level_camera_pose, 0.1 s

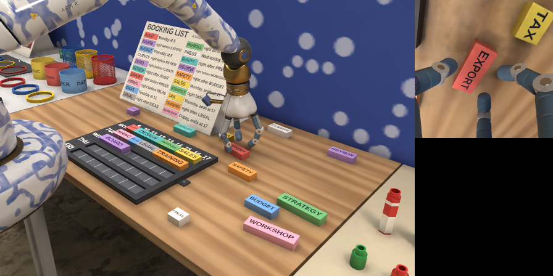R 97 478 954, 10 99 8, 78 -13 62, 48, tips 0 -44 147, 23 14 146, -23 13 147. Base. Camera 514, 0 44 90, 100 -1 0
R524619489510599508578487562048t500500500i500500500m500500500 B500500500

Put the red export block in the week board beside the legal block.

R524622489510599508578487562048i499500500
